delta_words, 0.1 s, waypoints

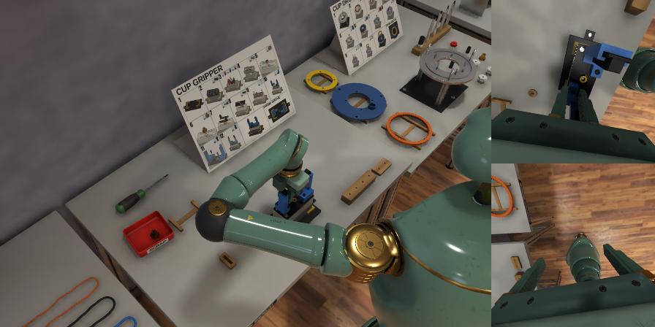R 756 952 880, 0 100 0, 82 0 -57, 110. L 110 1061 778, 0 100 0, 73 0 -69, 20. Base. Camera 1184, 0 76 65, 100 0 0

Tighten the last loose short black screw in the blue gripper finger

R right 0 tipaway 0 L left 1 ccw 38 close 6 B500500501
